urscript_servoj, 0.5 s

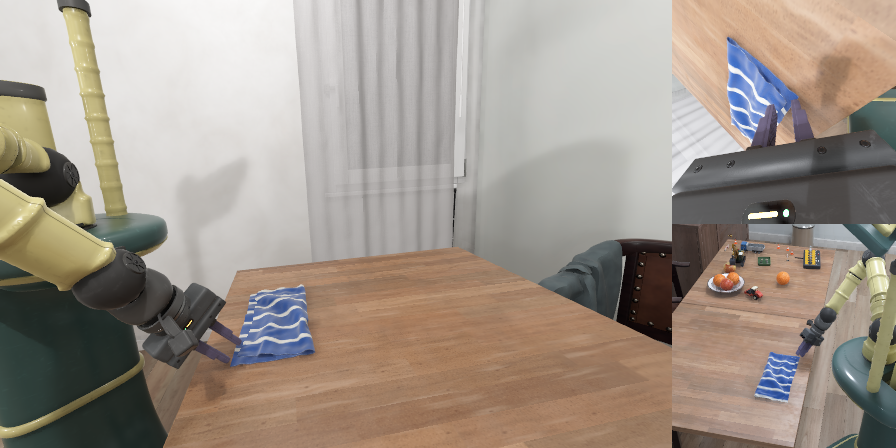R joints 39 69 42 131 23 -4 -36, 414 118 33, 5 62 -79, -6 -78 -62, 21. Torso joints 680. Camera 847 -145 339, -57 80 -21, 82 57 -5
servoj([0.6755, 1.2066, 0.7295, 2.2791, 0.4040, -0.0637, -0.6337])
rq_move(206)
set_torso([0.680])

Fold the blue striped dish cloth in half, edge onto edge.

servoj([0.6557, 1.2339, 0.7297, 2.2665, 0.4029, -0.0857, -0.6304])
